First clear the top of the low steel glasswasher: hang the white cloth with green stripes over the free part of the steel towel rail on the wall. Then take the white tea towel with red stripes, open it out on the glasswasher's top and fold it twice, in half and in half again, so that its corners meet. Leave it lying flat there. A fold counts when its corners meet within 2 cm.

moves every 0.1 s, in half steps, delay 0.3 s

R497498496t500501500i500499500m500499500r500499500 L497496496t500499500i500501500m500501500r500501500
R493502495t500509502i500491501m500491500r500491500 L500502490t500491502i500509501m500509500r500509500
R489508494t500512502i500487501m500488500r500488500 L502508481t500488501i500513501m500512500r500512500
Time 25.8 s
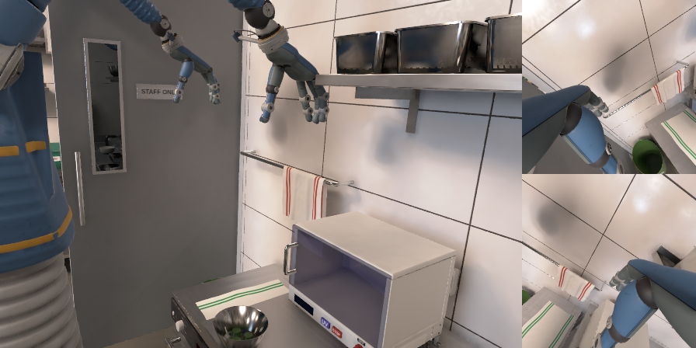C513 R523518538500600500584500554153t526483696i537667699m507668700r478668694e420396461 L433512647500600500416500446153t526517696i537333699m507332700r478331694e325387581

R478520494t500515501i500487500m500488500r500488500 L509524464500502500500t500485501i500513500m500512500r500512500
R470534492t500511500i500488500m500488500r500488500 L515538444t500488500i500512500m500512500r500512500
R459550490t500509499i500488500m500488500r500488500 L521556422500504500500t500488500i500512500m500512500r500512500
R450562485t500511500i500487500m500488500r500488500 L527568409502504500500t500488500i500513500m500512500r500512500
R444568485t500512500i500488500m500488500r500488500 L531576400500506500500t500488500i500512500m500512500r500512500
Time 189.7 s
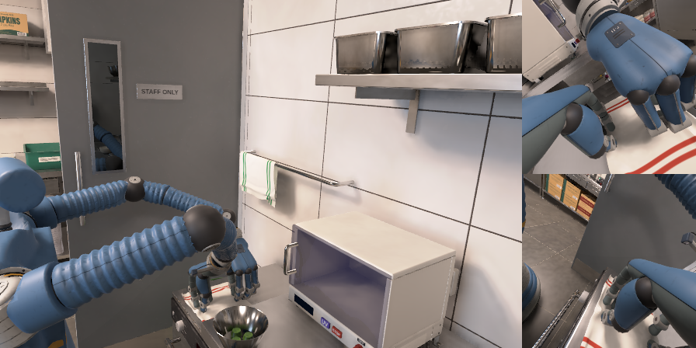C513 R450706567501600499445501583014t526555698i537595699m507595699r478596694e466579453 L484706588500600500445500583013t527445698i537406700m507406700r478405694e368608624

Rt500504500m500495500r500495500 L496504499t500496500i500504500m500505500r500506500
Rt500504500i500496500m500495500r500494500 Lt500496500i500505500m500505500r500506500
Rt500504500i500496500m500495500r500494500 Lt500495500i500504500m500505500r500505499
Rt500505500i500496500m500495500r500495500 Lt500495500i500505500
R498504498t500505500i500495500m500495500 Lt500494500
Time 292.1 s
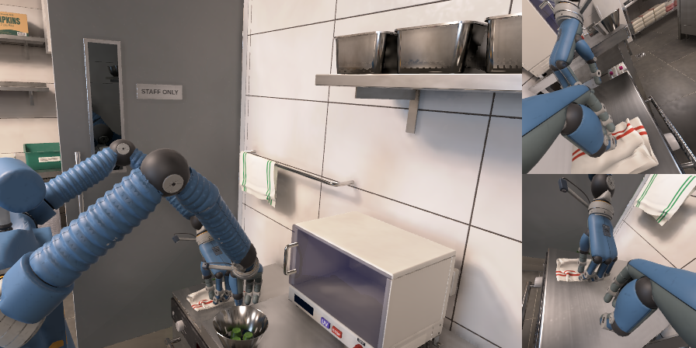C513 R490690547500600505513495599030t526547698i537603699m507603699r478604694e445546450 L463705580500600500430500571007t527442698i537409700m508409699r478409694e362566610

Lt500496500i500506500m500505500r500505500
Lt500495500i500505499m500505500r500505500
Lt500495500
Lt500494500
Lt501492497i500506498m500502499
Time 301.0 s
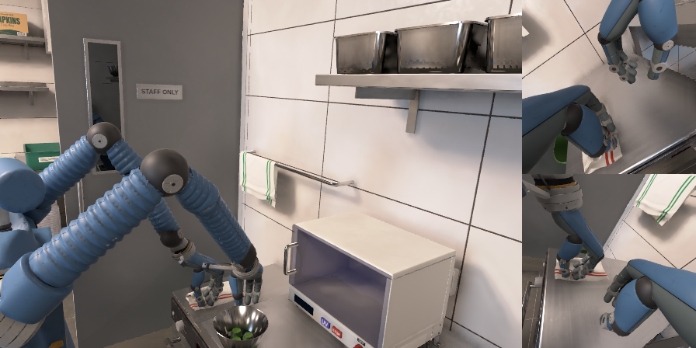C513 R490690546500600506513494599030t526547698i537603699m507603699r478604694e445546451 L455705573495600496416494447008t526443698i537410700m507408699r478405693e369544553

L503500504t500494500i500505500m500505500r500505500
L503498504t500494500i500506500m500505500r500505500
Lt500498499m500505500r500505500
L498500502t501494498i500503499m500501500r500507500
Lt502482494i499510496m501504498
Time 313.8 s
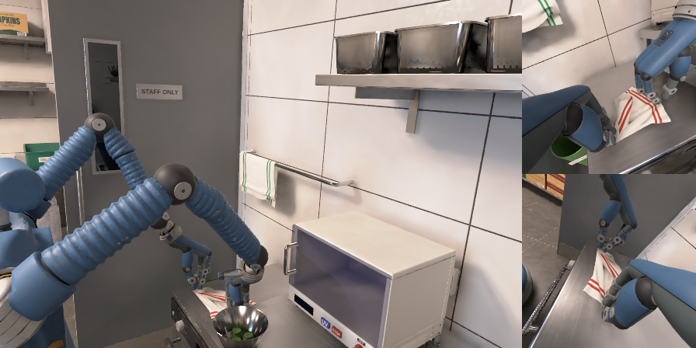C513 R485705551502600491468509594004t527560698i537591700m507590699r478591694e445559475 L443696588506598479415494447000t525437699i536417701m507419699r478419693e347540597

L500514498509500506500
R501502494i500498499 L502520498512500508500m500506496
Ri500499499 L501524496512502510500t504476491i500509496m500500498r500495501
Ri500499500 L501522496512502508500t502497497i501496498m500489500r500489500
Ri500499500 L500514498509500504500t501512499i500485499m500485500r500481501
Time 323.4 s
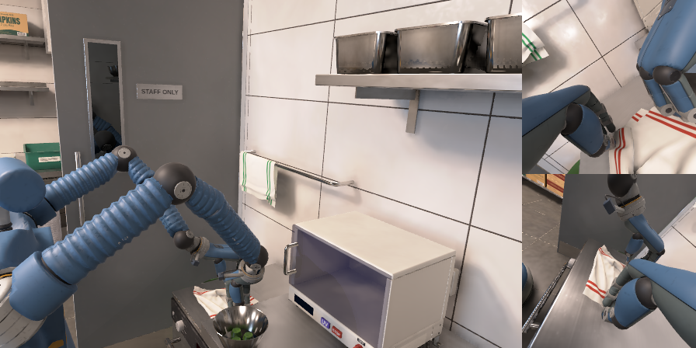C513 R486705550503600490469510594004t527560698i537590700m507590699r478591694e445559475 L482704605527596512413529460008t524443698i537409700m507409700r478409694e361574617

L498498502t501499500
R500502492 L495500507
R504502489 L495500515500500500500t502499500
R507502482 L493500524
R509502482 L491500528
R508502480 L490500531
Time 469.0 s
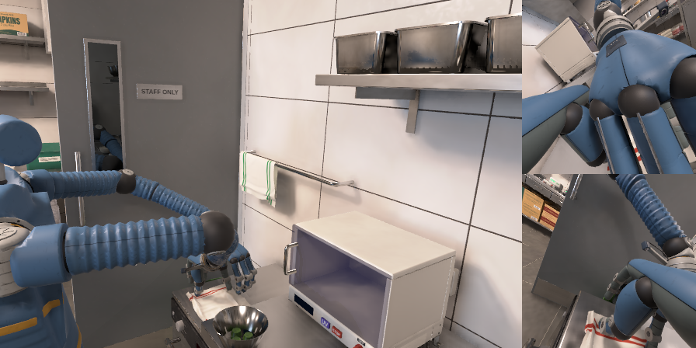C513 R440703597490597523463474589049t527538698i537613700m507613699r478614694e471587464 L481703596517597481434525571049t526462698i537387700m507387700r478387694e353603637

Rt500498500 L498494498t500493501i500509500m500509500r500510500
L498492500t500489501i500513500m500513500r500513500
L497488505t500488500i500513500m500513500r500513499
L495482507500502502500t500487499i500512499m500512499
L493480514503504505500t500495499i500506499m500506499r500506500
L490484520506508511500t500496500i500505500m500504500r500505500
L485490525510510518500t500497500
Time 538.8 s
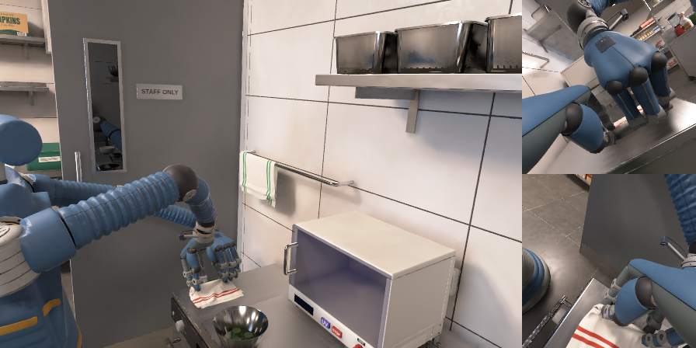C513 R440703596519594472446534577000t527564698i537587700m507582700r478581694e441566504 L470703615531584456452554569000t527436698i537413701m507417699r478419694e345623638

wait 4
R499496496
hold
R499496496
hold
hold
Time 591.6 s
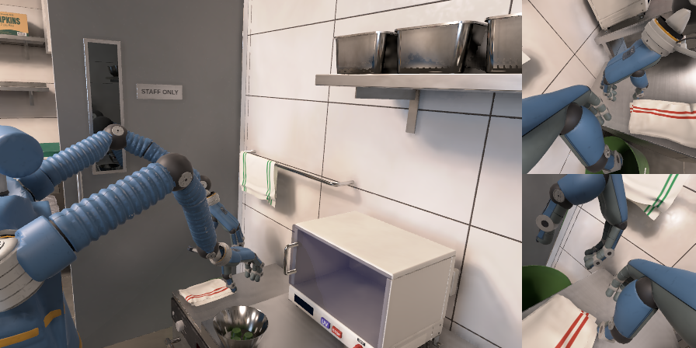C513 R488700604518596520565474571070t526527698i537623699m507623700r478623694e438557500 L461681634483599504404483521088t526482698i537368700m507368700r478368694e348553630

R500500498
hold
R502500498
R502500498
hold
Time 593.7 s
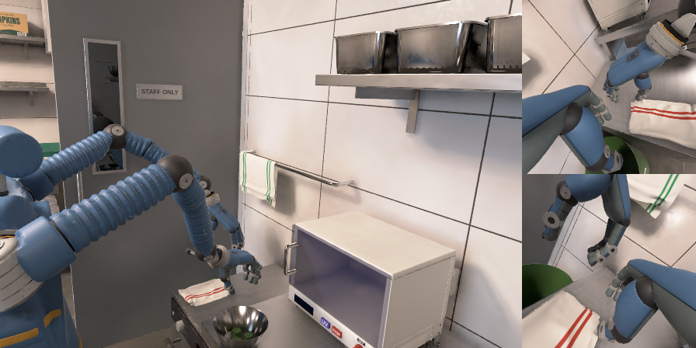C513 R486702603517597519565474571069t526528698i537623699m507623700r478623694e439558500 L461681634483599504404483521088t526482698i537368700m507368700r478368694e348554630

R502500500t500496500
R505500503
R505500503
R507500503t500498501
R507498503
R507498503t500500501
R507498503
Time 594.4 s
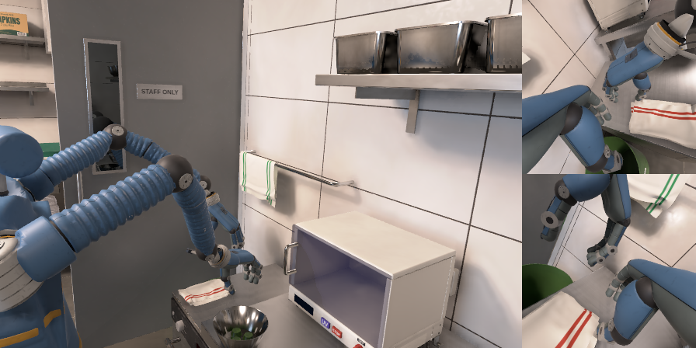C513 R487702604517597519565474572072t526525698i537623699m507623700r478623694e438559501 L461681634483599504404483521088t526482698i537368700m507368700r478368694e348554630

R509498502t500501500
R509498502t500501500
R509498502
R507498503t500501500
R507496503
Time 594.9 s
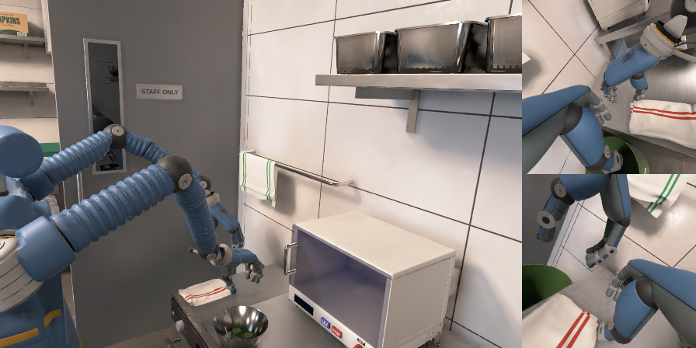C513 R488702605517597519565474572072t527525698i537623699m507623700r478623694e438559501 L461681634483599504404483521088t526482698i537368700m507368700r478368694e348554630

R507496505t500502499
R507496505
R507496505
hold
R502496500t499499500
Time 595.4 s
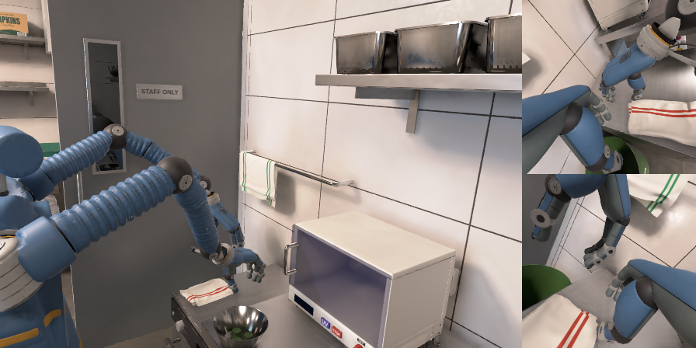C513 R490702606517597519565474571070t527527698i537623699m507623700r478623694e438560502 L461681634483599504404483521088t526482698i537368700m507368700r478368694e348554630

R500496498
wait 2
Re508518500
Re528526486
Re544532473
Re554538463
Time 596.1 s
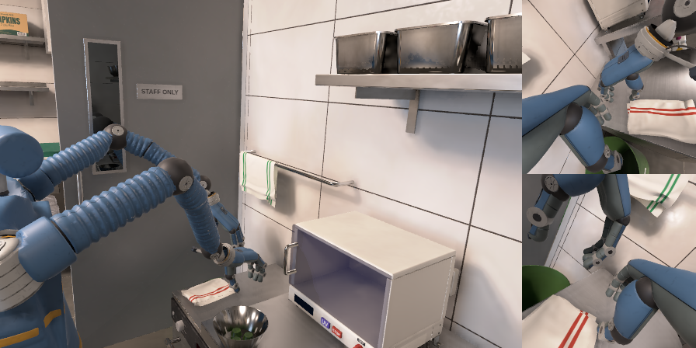C513 R491702607518596520565474571070t526527698i537623699m507623700r478623694e438561502 L461681634483599504404483521088t526482698i537368700m507368700r478368694e348553630

Re557546460
Re557550458
Re557554456
Re555560457
Re554564453
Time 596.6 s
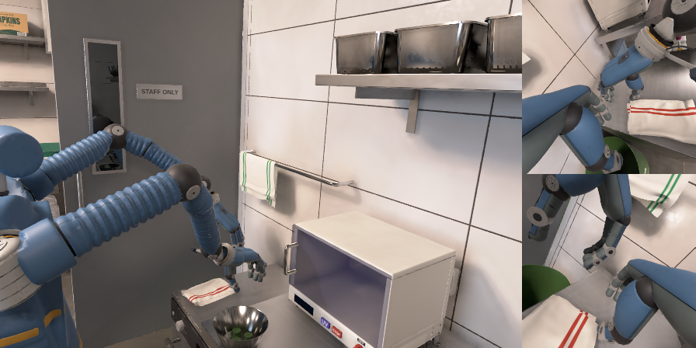C513 R491702607518596519565474571070t526527698i537623699m507623700r478623694e449566493 L461681634483599504404483521088t526482698i537368700m507368700r478368694e348553630

Re552570453
Re543564459
R500492498
R500486498
R497478496500500502500 L497498496
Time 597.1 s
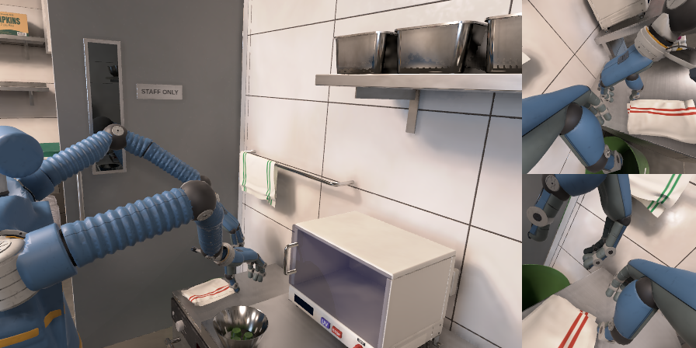C513 R491702607518597519565474571070t526527698i537623699m507623700r478623694e460576483 L461681634483599504404483521088t526482698i537368700m507368700r478368694e348553630

R495474495496502503500 L497500495
R488472490491502508500e483474518 L491504487500502500500
R481474485484504511500e478470523 L488510482500504500500
R478476480478506514500e476472525 L481516477500506498500
R471482477471508520500e473478530 L478520472500506498500
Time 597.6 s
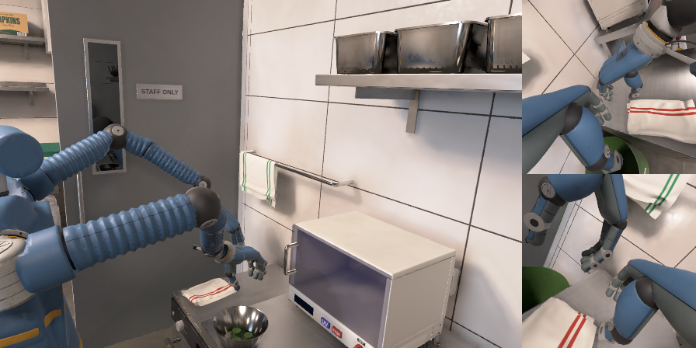C513 R490698606516597517566476571070t526527698i537623699m507623700r478623694e460574482 L460681634483599504404483522088t526482698i537368700m507368700r478368694e348553630

R465486476470508522500 L475524468500508498500
R463490477468508523500 L477526468
R465494478471508518500 L478530472500506500500
R470502482476506515500 L481534475498506500500
R475512487484504511500 L486538482
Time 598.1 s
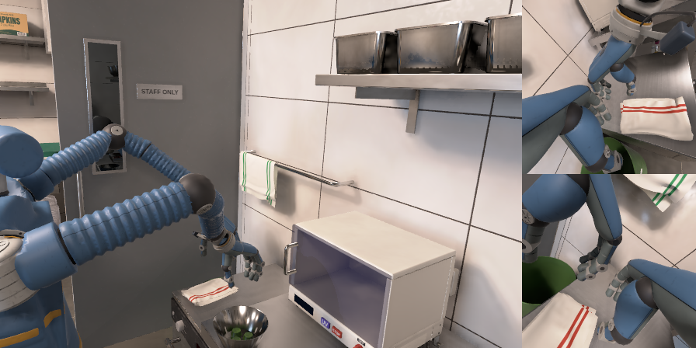C513 R484696601503600499572499570070t526527698i537623699m507623700r478623694e455567486 L456686629485599505405484526088t526482698i537368700m507368700r478368694e347553631

R482516493491502508500 L492542489
R487520498 L496540493
R494518501498500500500 L499534496
R496512499 L499524496
R498506498 L500514498
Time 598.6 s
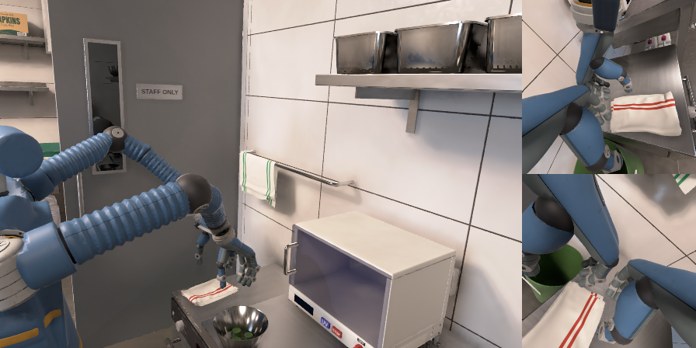C513 R478698598492598484573517566070t526527698i537623699m507623700r478623694e454570489 L453695625485599504406484529088t526482698i537368700m507368700r478368694e348558632

R500500498 L497504496
hold
hold
hold
hold
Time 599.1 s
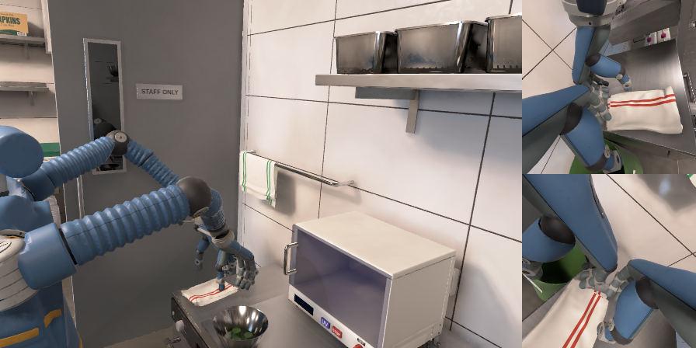C513 R478701598492598483573517566070t526527698i537623699m507623700r478623694e453572491 L453700625485599504406484529088t526482698i537368700m507368700r478368694e349560633

L500498498
R500500498 L500500498
R500502498 L498502498
R500502498 L497502496
R498502498 L497502496
R497502496
R497502496 L500502498
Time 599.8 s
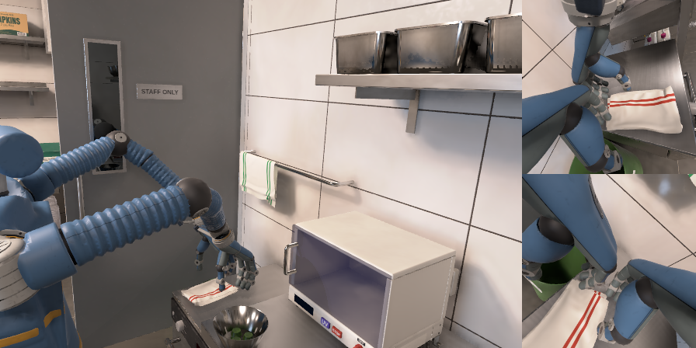C513 R478701598492598483573517566070t526527698i537623699m507623700r478623694e453573491 L453701625485599504406484529088t526482698i537368700m507368700r478368694e349561633

R499502496 L500502498
R499500496 L498504498
R499502496 L497502496
L497502496
R497502496 L497502496
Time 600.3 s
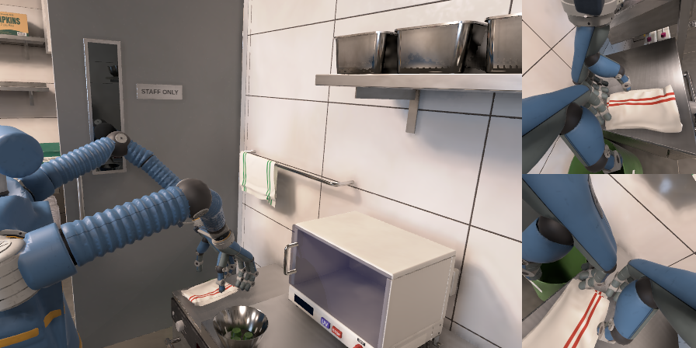C513 R478702598492598483573517566070t526527698i537623699m507623700r478623694e453573491 L453703625485599504406484529088t526482698i537368700m507368700r478368694e349562633

R497502496 L498502498
R499502496
R501502494
R502502489
R504502487
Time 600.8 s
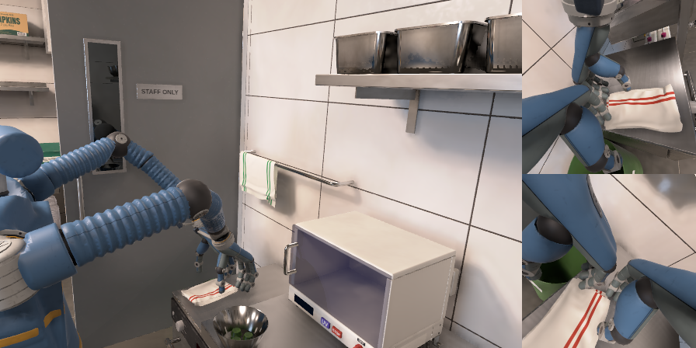C513 R478703598492598483573517566070t526527698i537623699m507623700r478623694e453574491 L453703625486599504405485529088t526482698i537369699m507368700r478368694e349562633

R506500487
R506500487i499500501 L497502496
R506500487 Li500499501
R506500487
R506502487
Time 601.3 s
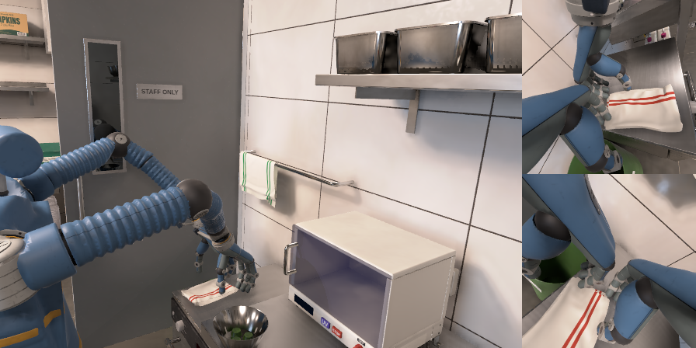C513 R478704597492598484573516566070t526527698i537622699m507623700r478623694e454573490 L453703625486599504405485529088t526482698i537369699m507368700r478368694e349562633

Ri500502500
R502502491
Li500499500
hold
hold
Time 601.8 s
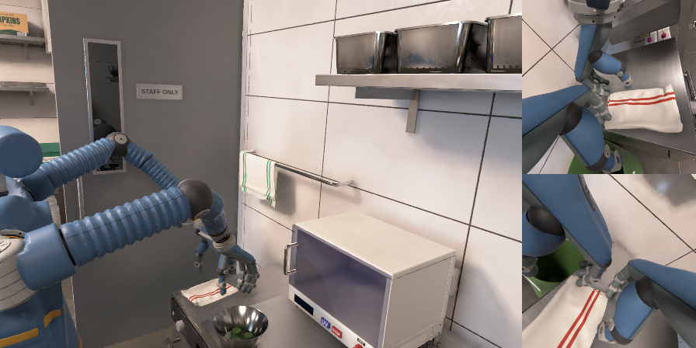C513 R479703596492598484573516566070t526527698i537622700m507623700r478623694e455573489 L453703625486599504405486529088t526482698i537368700m507368700r478368694e349562634

L498494498502500502500
Ri499503500 L496488499i500499499
L496476499
L498464498
L496446503i500501500
Ri500503500 L493436507
L494438509
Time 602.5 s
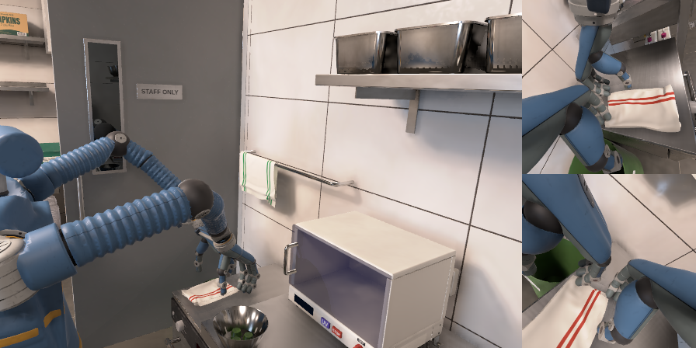C513 R480703596492598484573517566070t526527698i536622700m507623700r478623694e455573489 L453701625486599504405485529088t527482698i537368699m507368700r478368694e348560633

L493450505
L496472501
L498486498
hold
L500496498
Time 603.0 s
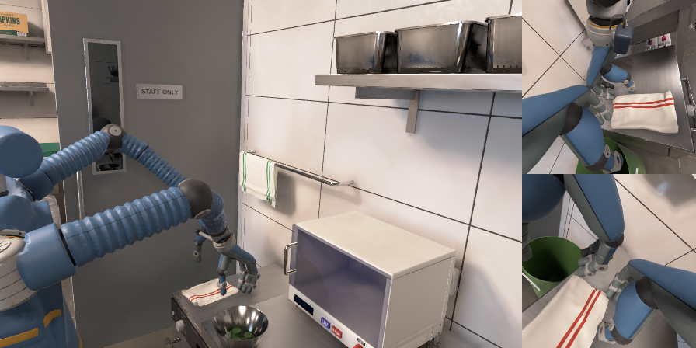C513 R480703596492598484573517566070t526527698i537623699m507623700r478623694e455573489 L451689627486599505405485529088t527482698i537368699m507368700r478368694e344553633

Ri501502501
hold
R501500494
R502500491
R506500487i500503500
R507500484
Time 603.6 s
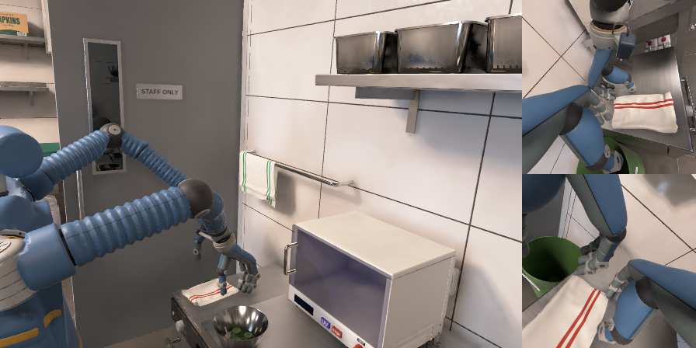C513 R480703595492598484573517566070t526527698i537622700m507623700r478623694e455573489 L451689627485599505406485529088t527482698i537368699m507368700r478368694e344553633

R507500484
R507500484
R507500484i499501500
R509500484i499500500
R507500484
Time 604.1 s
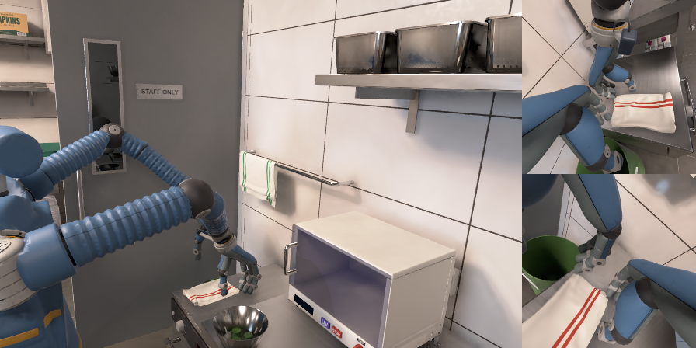C513 R481703593492598484573516566071t526527698i537624700m507623700r478623694e456572487 L451689627485599505406485529088t527482698i537368699m507368700r478368694e344553633

R507498484
R506498487i500499500
R504500489
hold
hold
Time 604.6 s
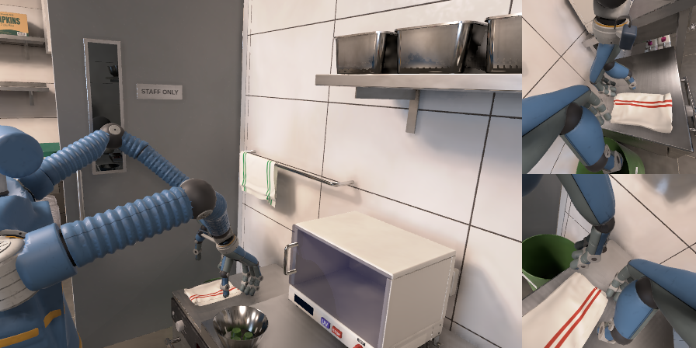C513 R483703591492598484573517566071t526527698i537624700m507623700r478623694e457572485 L451689627485599505406485529088t527482698i537368699m507368700r478368694e344553633

hold
R499494494
R499486494 L500496498
R503474493 L504494499
R509462492 L510492500
R523452483 L523484504
R537448472 L538478509
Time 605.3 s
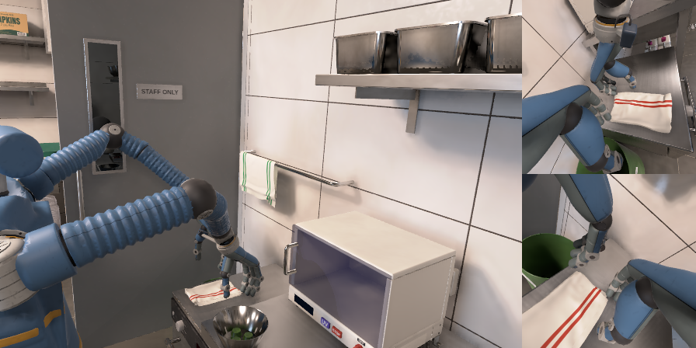C513 R483703590492598483573517566070t526527698i537623700m507623700r478623694e457571484 L452689627485599505406485529088t527482698i537368699m507368700r478368694e344553633

R548444466 L550472515
R550444464 L554472514
R541450469 L545476511
R530462476 L534480507
R516476487 L517488505
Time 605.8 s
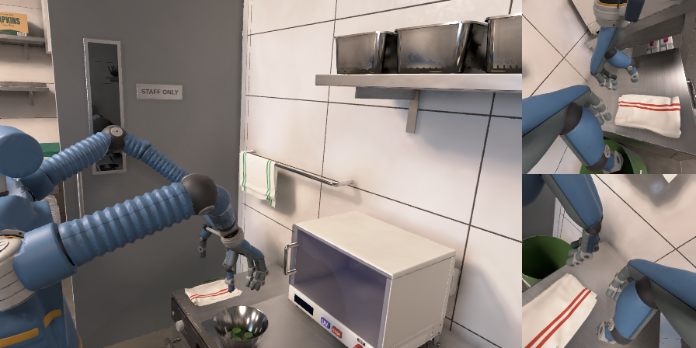C513 R491692586493598484573517566070t526527698i537623700m507623700r478623694e460565476 L459685629485599504406484529088t527482698i537369699m507368700r478368694e348557631

hold
hold
hold
hold
R496500501502500498500t500504500i500496500m500496500r500496500
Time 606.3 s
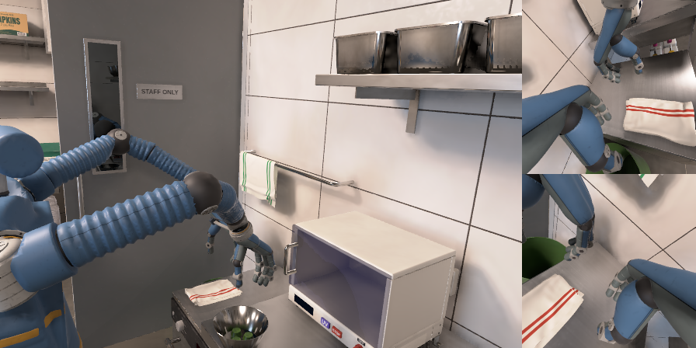C513 R496686582492598483573517566070t526527698i537623700m507623700r478623694e462563472 L465683631485599504406484529088t527482698i537369699m507368700r478368694e351558630

R493504505504500497500t500511500i500488500m500488500r500488500
R486510511505498495500t500511500i500488500m500488500r500488500
R483514516507498495500t500510500i500488500m500488500r500488500
R479516518507496493500t500509500i500488500m500488500r500488500
R481516518507498493500t500508500i500495500m500495500r500494500
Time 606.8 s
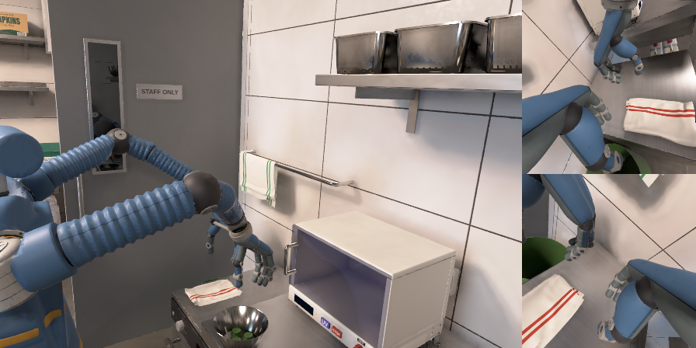C513 R495687583493599484574516566055t526534698i537615700m507615700r478615694e461563473 L465683631485599505406485529088t527482698i537369699m507368700r478368694e351558630

R479516516507498493500t500509500i500494500m500495500r500495500
R481518518509498494500t501504499i500495499m500497499
R481516518509496494500t500501500i500497500m500497500
R481518518507496495500t500503499i500498499
R479518518507498493500t501513497i500493498m500497499
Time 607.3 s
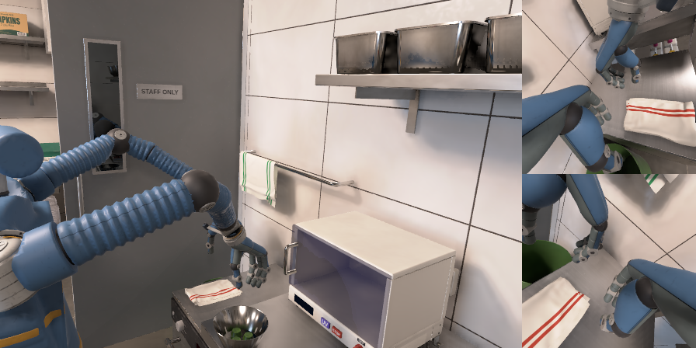C513 R492691588499599489573509568029t526547698i537602700m507602700r478602694e459563477 L465683631485599505406485529088t527482698i537369699m507368700r478368694e351558630

R481518516507498493500t500499500i501500500m500499500
R484518513t500504499i500497499m500498499
R489522506504498497500t499494502i500505501m500502500
R493526504t500502500i499500500m500499500
R496528499502500500500t501507499i500497500m500498500
